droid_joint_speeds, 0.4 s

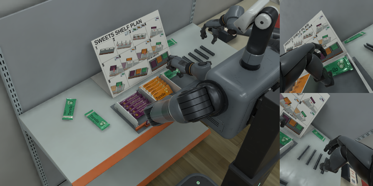R joints -22 73 10 134 50 -62 38, 469 -374 154, 0 0 -100, 100 0 0, 42, tips 17 17 124, 26 76 125, 6 76 125, -13 40 67. L joints 39 5 -82 86 -26 -92 102, 495 -146 52, 46 0 -89, -87 -15 -46, 36, tips 17 -10 113, 27 -81 113, 6 -44 73, -13 -40 65. Torso joints 736. Base. Camera -307 838 1194, 50 -47 -73, -66 -75 3

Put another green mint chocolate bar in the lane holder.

[0.00, 0.00, 0.00, 0.00, 0.00, 0.00, 0.00, 0.56, 0.000, 0.000, 0.000, 0.000, 0.000, 0.000, 0.000, 0.000, 0.000, 0.000, 0.000, 0.000, -0.15, 0.44, 0.24, 0.64, 0.11, -0.20, -0.11, 0.64, 0.000, 0.000, 0.000, 0.000, 0.000, 0.000, 0.000, 0.000, 0.003, 0.000, 0.000, 0.003, 0.000, 0.000, 0.000, 0.000]
